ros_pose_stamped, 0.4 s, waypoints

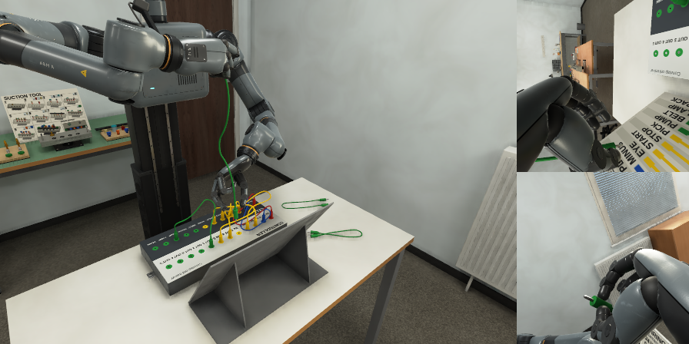R 495 -52 652, -56 69 -46, 71 69 17, 0, tips 18 34 108, 25 56 109, 6 45 65, -13 42 58. L 499 -32 276, 65 -30 -70, 43 90 1, 36, tips 17 -20 124, 26 -73 125, 6 -73 124, -13 -41 67. Base. Camera 1104 -448 763, -68 57 -46, 63 77 2
right_pose: {position: {x: 0.4950, y: -0.0525, z: 0.6517}, orientation: {x: -0.291, y: -0.803, z: -0.268, w: 0.445}}
right_gripper: {position: 0.0000}
right_thumb: {thumb_x: 0.0178, thumb_y: 0.0343, thumb_z: 0.1076}
right_index: {index_x: 0.0248, index_y: 0.0565, index_z: 0.1086}
right_middle: {middle_x: 0.0056, middle_y: 0.0449, middle_z: 0.0648}
right_ring: {ring_x: -0.0135, ring_y: 0.0423, ring_z: 0.0576}
left_pose: {position: {x: 0.4994, y: -0.0318, z: 0.2765}, orientation: {x: 0.205, y: 0.899, z: -0.079, w: 0.379}}
left_gripper: {position: 0.0362}
left_thumb: {thumb_x: 0.0168, thumb_y: -0.0204, thumb_z: 0.1236}
left_index: {index_x: 0.0259, index_y: -0.0729, index_z: 0.1247}
left_middle: {middle_x: 0.0056, middle_y: -0.0733, middle_z: 0.1244}
left_ring: {ring_x: -0.0131, ring_y: -0.0406, ring_z: 0.0668}
base: {forward: 0.0000, left: 0.0000, turn_left: 0.000}

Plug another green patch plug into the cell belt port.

right_pose: {position: {x: 0.4950, y: -0.0526, z: 0.6517}, orientation: {x: -0.291, y: -0.803, z: -0.268, w: 0.446}}
right_thumb: {thumb_x: 0.0186, thumb_y: 0.0375, thumb_z: 0.1066}
right_index: {index_x: 0.0249, index_y: 0.0534, index_z: 0.1064}
right_middle: {middle_x: 0.0056, middle_y: 0.0449, middle_z: 0.0647}
right_ring: {ring_x: -0.0134, ring_y: 0.0423, ring_z: 0.0575}
left_pose: {position: {x: 0.5266, y: -0.0453, z: 0.2758}, orientation: {x: 0.207, y: 0.899, z: -0.076, w: 0.379}}
left_thumb: {thumb_x: 0.0169, thumb_y: -0.0202, thumb_z: 0.1236}
left_index: {index_x: 0.0264, index_y: -0.0725, index_z: 0.1247}
left_ring: {ring_x: -0.0131, ring_y: -0.0406, ring_z: 0.0674}
